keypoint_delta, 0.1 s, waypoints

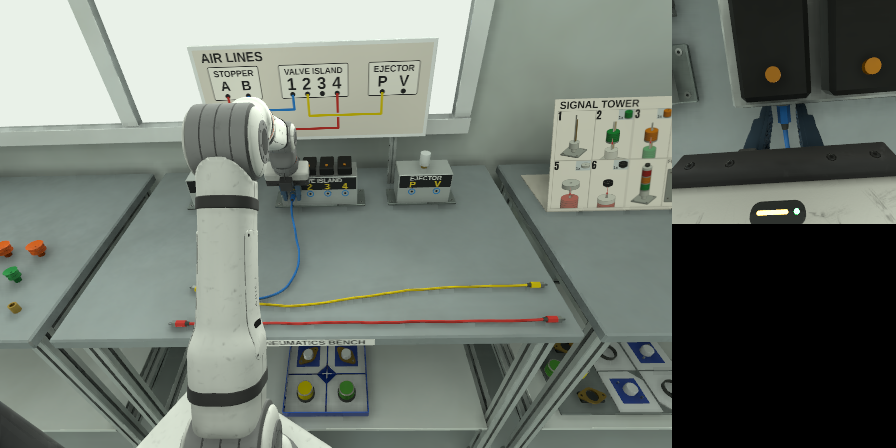R -145 590 837, 0 95 30, 100 0 -1, 26. Base. Camera 648, -2 64 77, 100 4 0

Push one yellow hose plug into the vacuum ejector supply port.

R516460470504500506512500494 B500500500
